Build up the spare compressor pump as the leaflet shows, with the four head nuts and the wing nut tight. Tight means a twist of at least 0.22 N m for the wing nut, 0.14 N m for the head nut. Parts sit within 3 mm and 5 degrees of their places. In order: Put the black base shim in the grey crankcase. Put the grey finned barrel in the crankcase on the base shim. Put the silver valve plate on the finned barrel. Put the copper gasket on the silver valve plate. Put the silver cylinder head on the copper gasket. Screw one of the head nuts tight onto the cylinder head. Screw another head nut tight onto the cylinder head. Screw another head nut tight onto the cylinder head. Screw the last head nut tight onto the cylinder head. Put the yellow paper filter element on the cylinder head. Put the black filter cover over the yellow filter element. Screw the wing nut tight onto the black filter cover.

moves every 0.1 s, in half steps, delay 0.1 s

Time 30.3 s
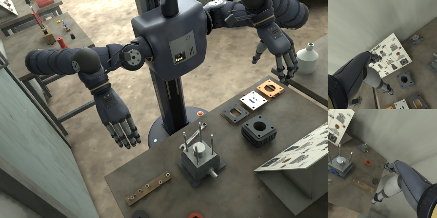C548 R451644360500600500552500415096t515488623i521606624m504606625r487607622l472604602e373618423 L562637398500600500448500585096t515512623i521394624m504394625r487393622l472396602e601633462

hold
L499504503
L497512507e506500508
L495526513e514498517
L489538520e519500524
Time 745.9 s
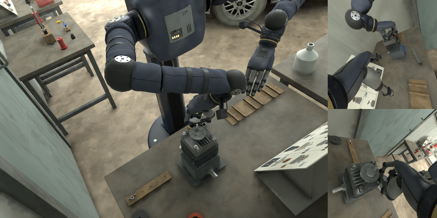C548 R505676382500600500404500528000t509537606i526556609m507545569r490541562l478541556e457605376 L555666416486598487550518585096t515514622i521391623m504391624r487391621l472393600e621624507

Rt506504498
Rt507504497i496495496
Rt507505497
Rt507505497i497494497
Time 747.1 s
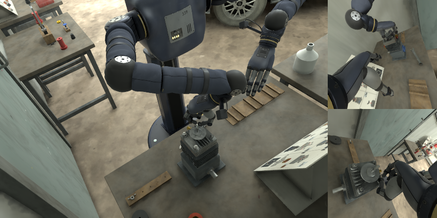C548 R505676382500600500404500528007t518532605i518562608m507545569r490541562l478541556e457605376 L555666416486598487550518585096t515514622i521391623m504391624r487391621l472393600e621624507

Rt491502501i508496500
Rt496503500i504495500
Rt501506499i498494499
Rt505508498i495492497
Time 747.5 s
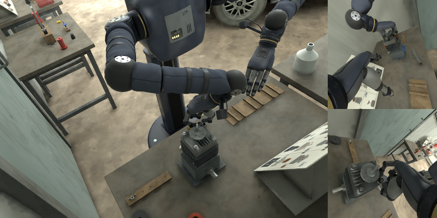C548 R505676382500600500404500528002t508534606i528558608m507545569r490541562l478541556e457605376 L555666416486598487550518585096t515514622i521391623m504391624r487391621l472393600e621624507

Rt506506499
hold
R500502500i496495497
Rt506504498
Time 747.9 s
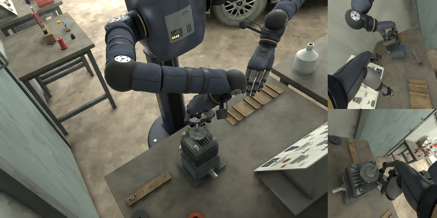C548 R505676382500600500404500528000t510537607i526556609m507545569r490541562l478541556e457605376 L555666416486598487550518585096t515514622i521391623m504391624r487391621l472393600e621624507

Rt507504497i496495496
Rt507504497i496495497
Rt507505497
Ri497494497
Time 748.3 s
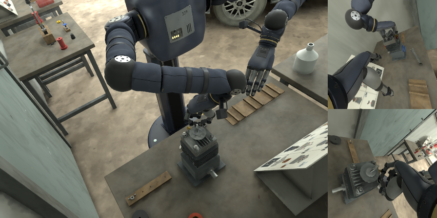C548 R505676383500600500404500528001t514535607i522557609m507545569r490541562l478541556e457605376 L555666416486598487550518585096t515514622i521391623m504391624r487391621l472393600e621624507

Rt505506497
Rt502499499i498500499
Rt502499499i499503499
Rt501498499i499505499
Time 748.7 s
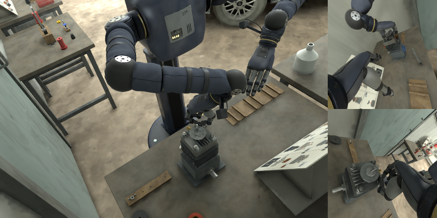C548 R505676383500600499404500528002t518534606i518557609m507545569r490541562l478541556e457605376 L555666416486598487550518585096t515514622i521391623m504391624r487391621l472393600e621624507

Rt499498500i501504500
Rt495499500i505501500
Rt491501500i509498500
Rt490502501i509496500
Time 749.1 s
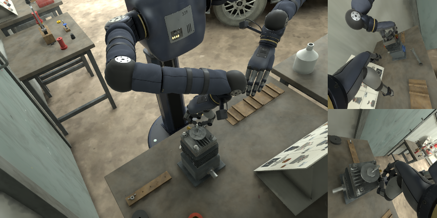C548 R505676382500600500404500528006t517532605i520562608m507545569r490541562l478541556e457605376 L555666416486598487550518585096t515514622i521391623m504391624r487391621l472393600e621624507

Rt494503501i505496500
Rt500504500i500494499
Rt504507498i496493498
Rt505507498i495493498
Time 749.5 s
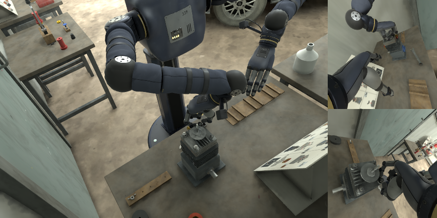C548 R505676382500600500404500528001t508535606i528557608m507545569r490541562l478541556e457605376 L555666416486598487550518585096t515514622i521391623m504391624r487391621l472393600e621624507

Rt505505499
hold
Rt506504497i497495496
Ri496495496
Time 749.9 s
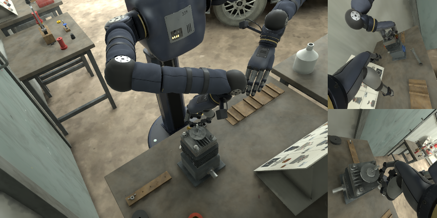C548 R505676382500600500404500528000t510536607i526556609m507545569r490541562l478541556e457605376 L555666416486598487550518585096t515514622i521391623m504391624r487391621l472393600e621624507

Rt506505496i495495496
Rt506505497
Rt506506497i497495497
hold
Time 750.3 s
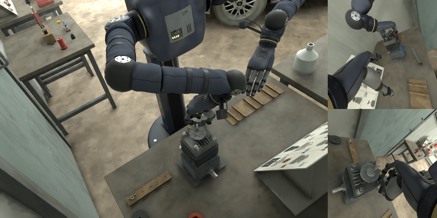C548 R505676382500600500404500528001t515535606i521557609m507545569r490541562l478541556e457605376 L555666416486598487550518585096t515514622i521391623m504391624r487391621l472393600e621624507

Rt503505498
Rt500499500i499502501
Rt500497500i499506501
hold
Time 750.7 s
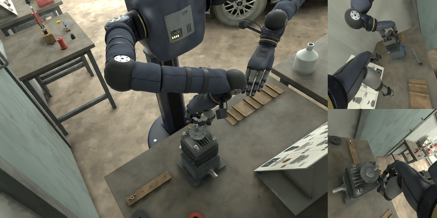C548 R505676382500600499404500528001t519535606i519557608m507545570r490541562l478541556e457605376 L555666416486598487550518585096t515514622i521391623m504391624r487391621l472393600e621624507

Rt497498500i503503500
Rt492500500i507499499
Rt489501500i509497499
Rt492502500i507496500
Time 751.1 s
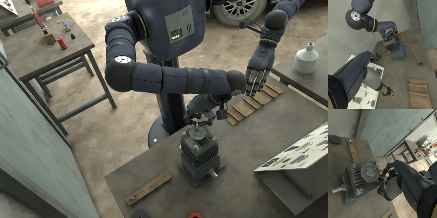C548 R505676382500600500404500528006t515532606i522562608m507545570r490541562l478541556e457605376 L555666416486598487550518585096t515514622i521391623m504391624r487391621l472393600e621624507

Rt497503500i502495500
Rt502506499i497493499
Rt505508499i495492498
Rt505505499
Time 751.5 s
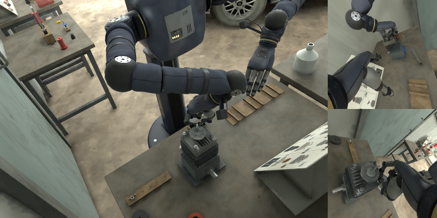C548 R505676382500600500404500528000t509536605i527556608m507545570r490541562l478541556e457605376 L555666416486598487550518585096t515514622i521391623m504391624r487391621l472393600e621624507

Ri497495497
Rt506504498i497495496
Ri496495496
Rt507504497
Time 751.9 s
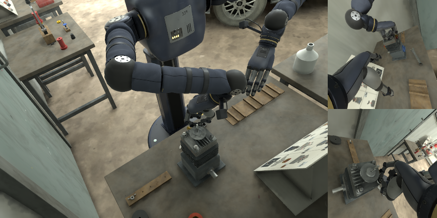C548 R505676382500600500404500528000t510536606i526556609m507545570r490541562l478541556e457605376 L555666416486598487550518585096t515514622i521391623m504391624r487391621l472393600e621624507

Ri496495496
Rt506505497i496495496
Rt506506497
hold
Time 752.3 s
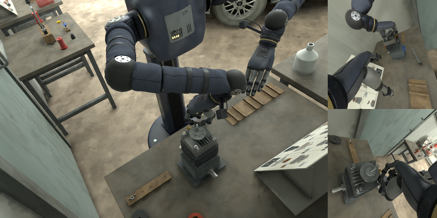C548 R505676383500600500404500528001t515535606i521557609m507545570r490541562l478541556e457605376 L555666416486598487550518585096t515514622i521391623m504391624r487391621l472393600e621624507

Rt502499500i499500499
Rt502498500i499503500
Rt501497500i499505500
Rt499498500i502503500
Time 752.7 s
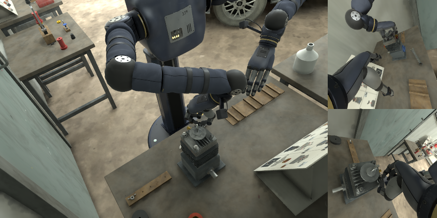C548 R505676382500600499404500528003t518534606i518559609m507545569r490541562l478541556e457605376 L555666416486598487550518585096t515514622i521391623m504391624r487391621l472393600e621624507

Rt494500500i506501500
Rt491501500i509498500
Rt490502500i508496500
Rt495503500i504495499
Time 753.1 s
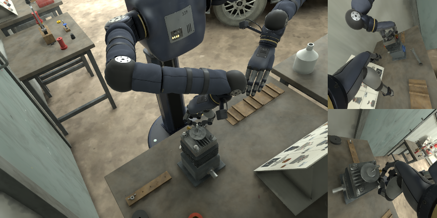C548 R505676382500600500404500528006t513532606i524561609m507545569r490541562l478541556e457605376 L555666416486598487550518585096t515514622i521391623m504391624r487391621l472393600e621624507

Rt500505499i499494498
Rt505507499i496493498
Rt505507498i495493498
Rt505505499i496495498
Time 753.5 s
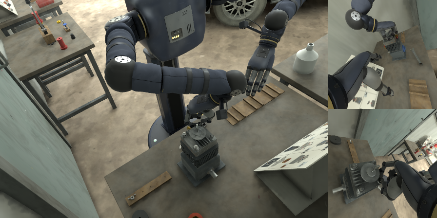C548 R505676382500600500404500528000t509537606i527555608m507545569r490541562l478541556e457605376 L555666416486598487550518585096t515514622i521391623m504391624r487391621l472393600e621624507

R500502500t505504498
Rt506504498i497495497
Rt506504497i496495496
Rt507505497
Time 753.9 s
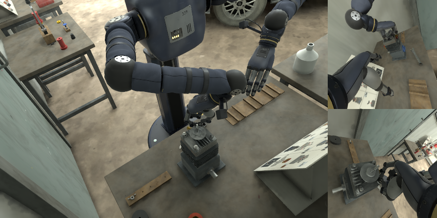C548 R505676382500600500404500528000t510536607i525556609m507545569r490541562l478541556e457605376 L555666416486598487550518585096t515514622i521391623m504391624r487391621l472393600e621624507

Rt507505497i496495496
Rt506506497
Rt505506497i498494497
hold
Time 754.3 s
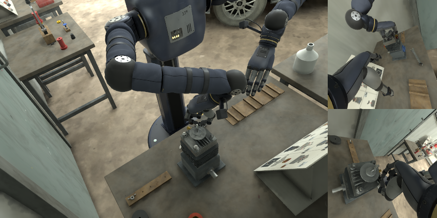C548 R505676383500600500404500528001t516535606i519558609m507545569r490541562l478541556e457605376 L555666416486598487550518585096t515514622i521391623m504391624r487391621l472393600e621624507

Rt502499500i499502500
Rt502497499i500505499
Rt500497500
Rt496499500i504502500
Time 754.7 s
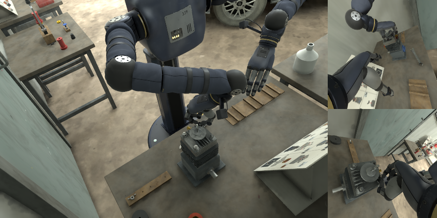C548 R505676382500600499404500528004t518533606i518560608m507545569r490541562l478541556e457605376 L555666416486598487550518585096t515514622i521391623m504391624r487391621l472393600e621624507

Rt492501500i508499500
Rt490502500i509496500
Rt493503500i506496500
Rt498504500i501495500
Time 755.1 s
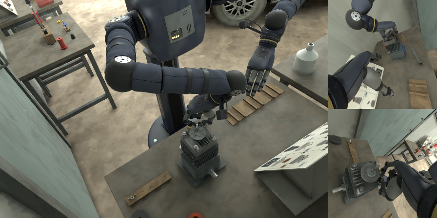C548 R505676382500600500404500528005t511533606i526560608m507545569r490541562l478541556e457605376 L555666416486598487550518585096t515514622i521391623m504391624r487391621l472393600e621624507

Rt503506499i497493498
Rt505507498i495492497
Rt505505499
Ri496495498
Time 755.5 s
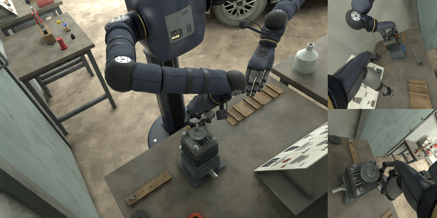C548 R505676382500600500404500528000t509537606i527555608m507545569r490541562l478541556e457605376 L555666416486598487550518585096t515514622i521391623m504391624r487391621l472393600e621624507

Rt506504498i496495497
Rt506504497
Rt506504497i496495496
Rt506505497
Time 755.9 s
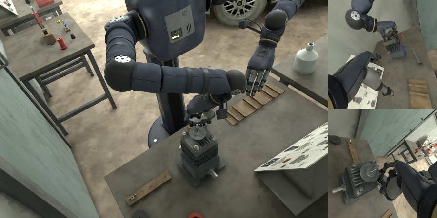C548 R505676382500600500404500528001t512535607i524557609m507545569r490541562l478541556e457605376 L555666416486598487550518585096t515514622i521391623m504391624r487391621l472393600e621624507

Rt506506497i497495497
Rt506506497i498494497
hold
Rt502499500i499501500
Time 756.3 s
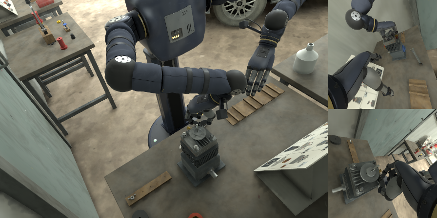C548 R505676382500600499404500528001t517535606i520557608m507545569r490541562l478541556e457605376 L555666416486598487550518585096t515514622i521391623m504391624r487391621l472393600e621624507

Rt500498500i499505500
Rt500496501i499506500
Rt497496501i502505500
Rt493497502i505503501
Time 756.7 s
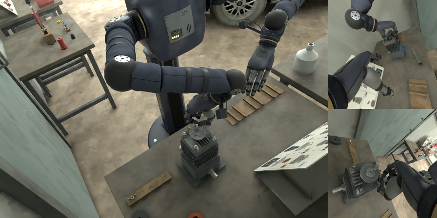C548 R505676382500600499404500528001t519535604i519558608m507546571r490541562l477541556e457605376 L555666416486598487550518585096t515514622i521391623m504391624r487391621l472393600e621624507

Rt490499502i509498500
Rt490500502i508496500
Rt494501501i503495499
Rt500503501i498494499
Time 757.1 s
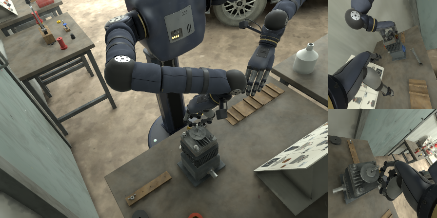C548 R505676382500600499404500528002t510535604i528559608m507545570r490541562l478541556e457605376 L555666416486598487550518585096t515514622i521391623m504391624r487391621l472393600e621624507

Rt503505501i495492498
Rt505505501
hold
Rt505502500i497495497
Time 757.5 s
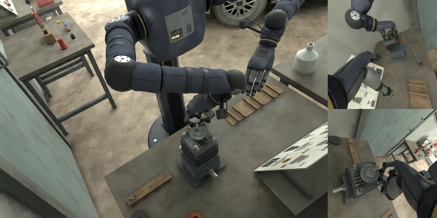C548 R505676382500600499404500528000t510539604i526555609m507545570r490541562l477541556e457605376 L555666416486598487550518585096t515514622i521391623m504391624r487391621l472393600e621624507

Ri496495496
Rt506501499i495496496
Rt507501499
Rt508502499i497495497
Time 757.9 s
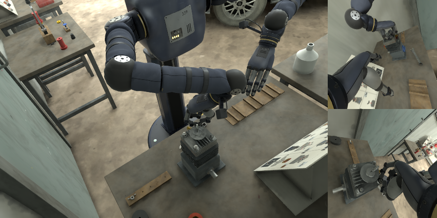C548 R505676382500600499404500528000t511538604i523556609m507545570r490541562l477541556e457605376 L555666416486598487550518585096t515514622i521391623m504391624r487391621l472393600e621624507

Rt508502499i498496498
hold
Rt505496502i498501501
Ri499504501
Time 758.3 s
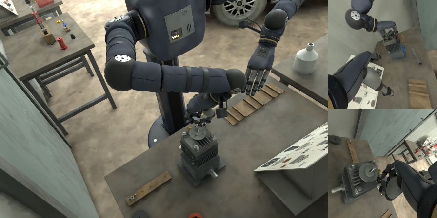C548 R505676383500600499404500528000t514538604i519556608m507545570r490541562l477541556e457605376 L555666417486598487550518585096t515514622i521391623m504391624r487391621l472393600e621624507

Rt505495501i499506500
Rt500496501i500505500
Rt496497501i504503500
R500504500t491499502i508499500
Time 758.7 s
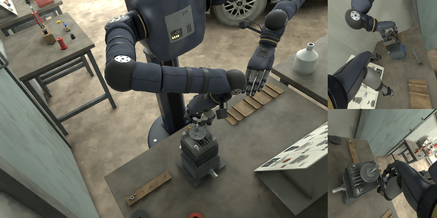C548 R505676382500600499404500528004t518534604i518561608m507545570r490541562l478541556e457605376 L555666416486598487550518585096t515514622i521391623m504391624r487391621l472393600e621624507

Rt490500502i509496500
Rt493501502i505496500
Rt498502502i500494499
Rt502505501i496493498
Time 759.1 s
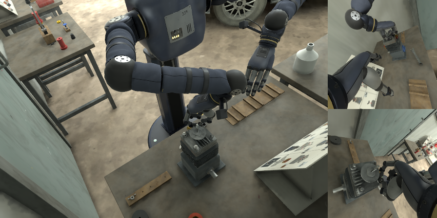C548 R505676382500600499404500528001t509536604i528558608m507545570r490541562l478541556e457605376 L555666416486598487550518585096t515514622i521391623m504391624r487391621l472393600e621624507

Rt504506500i495492497
Rt504503501i496495498
Rt505502501
Rt505502500i497495497
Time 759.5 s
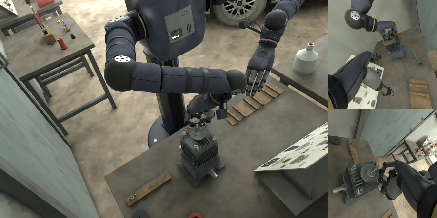C548 R505676382500600499404501528000t510539604i526555609m507545570r490541562l477541556e457605376 L555666416486598487550518585096t515514622i521391623m504391624r487391621l472393600e621624507

Rt506501500i497495497
Rt506502499i496495497
Rt507502499i496495497
Rt506503499i496495496
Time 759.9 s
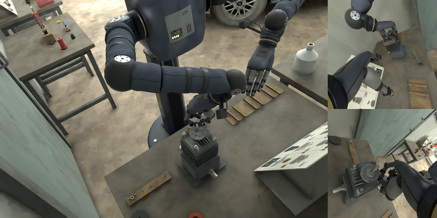C548 R505676382500600499404500528000t513538605i523557609m507545570r490541562l477541556e457605376 L555666416486598487550518585096t515514622i521391623m504391624r487391621l472393600e621624507

Rt506503499i498495497
hold
Rt503497502i499502500
Rt503495501i499505500
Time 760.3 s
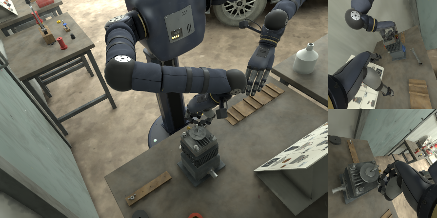C548 R505676383500600499404500528000t517537604i519557609m507545569r490541562l477541556e457605376 L555666416486598487550518585096t515514622i521391623m504391624r487391621l472393600e621624507

Rt501495501
Rt497496501i502504500
Rt492498502i507500500
Rt490500502i510497500
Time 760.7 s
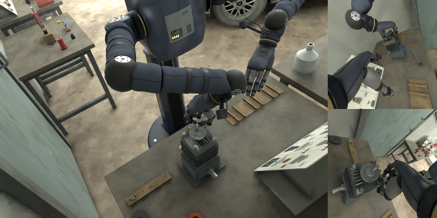C548 R505676382500600499404500528004t518534604i519562608m507545570r490541562l478541556e457605376 L555666416486598487550518585096t515514622i521391623m504391624r487391621l472393600e621624507

Rt492501502i507496500
Rt496502502i502495499
Rt501504501i497493498
Rt504506499i495492497
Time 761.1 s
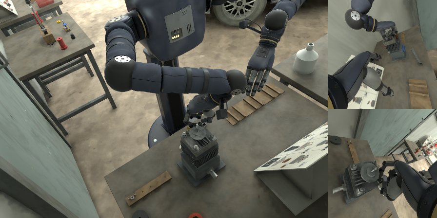C548 R505676382500600499404500528001t509535605i528558608m507545570r490541562l478541556e457605376 L555666416486598487550518585096t515514622i521391623m504391624r487391621l472393600e621624507

Rt505505499i496494498
Ri496495498
Rt505504498
Rt505504498i496495497
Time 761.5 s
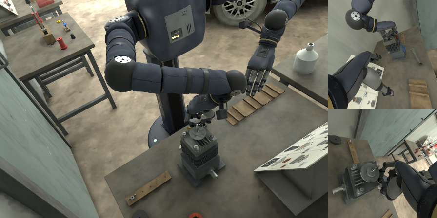C548 R505676382500600500404500528000t510536607i526556609m507545570r490541562l478541556e457605376 L555666416486598487550518585096t515514622i521391623m504391624r487391621l472393600e621624507

Rt506505497
Rt506505497i496495497
Rt506505497
Rt505506497
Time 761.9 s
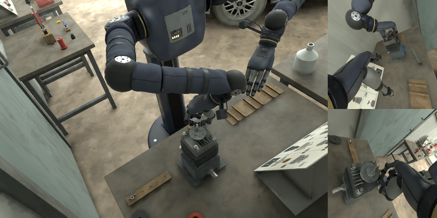C548 R505676382500600500404500528001t514535607i522557609m507545570r490541562l478541556e457605376 L555666416486598487550518585096t515514622i521391623m504391624r487391621l472393600e621624507

Rt504505497i499495497
Rt501499500i498501500
Rt500497501i498504500
Rt500496501i499505500
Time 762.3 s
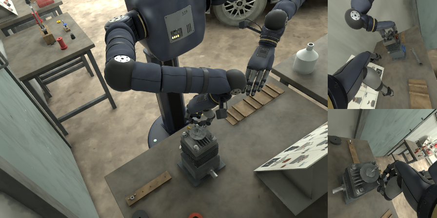C548 R505676382500600499404500528000t519536605i519557608m507545569r490541562l477541556e457605376 L555666416486598487550518585096t515514622i521391623m504391624r487391621l472393600e621624507

Rt498496501i501505500
Rt494497502i505503500
Rt490499502i508499500
Rt489500502i508496500
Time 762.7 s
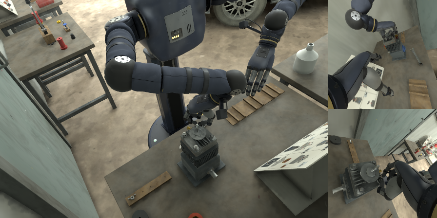C548 R505676382500600499404500528004t517534604i521562608m507545570r490541562l478541556e457605376 L555666416486598487550518585096t515514622i521391623m504391624r487391621l472393600e621624507

Rt493501502i504496500
Rt499502501i499494499
Rt504506499i496493498
Rt506507499i496493498
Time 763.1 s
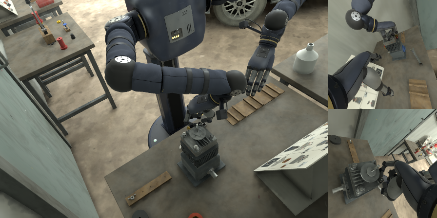C548 R505677382500600500404500528000t508536606i527557608m507545570r490541562l478541556e457605376 L555666416486598487550518585096t515514622i521391623m504391624r487391621l472393600e621624507

Rt505504499
Rt505504498i496495497
Rt506504498
Rt506504497i496495496
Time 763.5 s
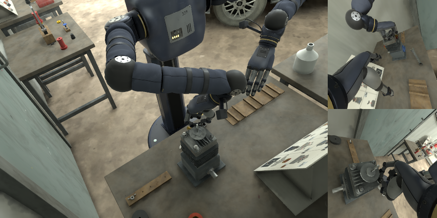C548 R505676382500600500404500528000t510536606i526556609m507545570r490541562l478541556e457605376 L555666416486598487550518585096t515514622i521391623m504391624r487391621l472393600e621624507

Rt506505497i496495496
Rt506505497
Rt506505497i497494497
hold
